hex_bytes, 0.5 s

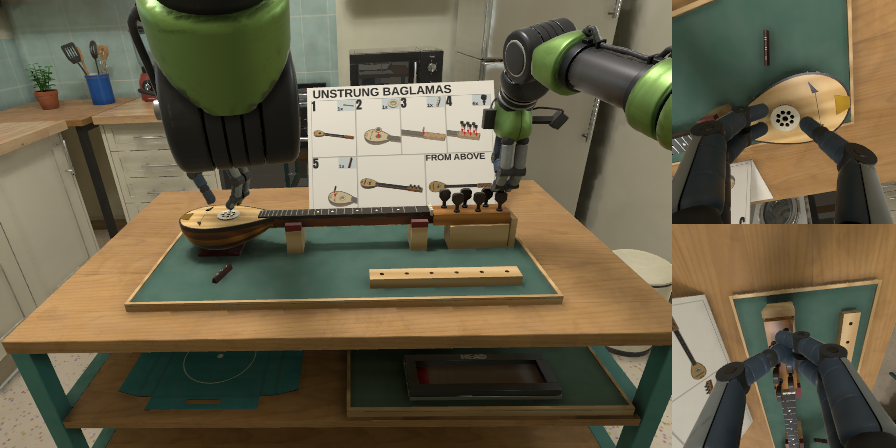R 280 279 702, -1 100 0, -4 0 -100, 0, tips 0 1 141, 12 -1 144, -12 -1 144. L -219 284 710, 0 100 0, -92 0 39, 34, tips 0 26 145, 12 -25 146, -12 -25 147. Base. Camera 1289, -2 44 90, 100 5 0

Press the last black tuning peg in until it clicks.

7F4800747800800800FFF80080080080080080080081380D7FB801803800800800BB5800800800800800800800800800800800800
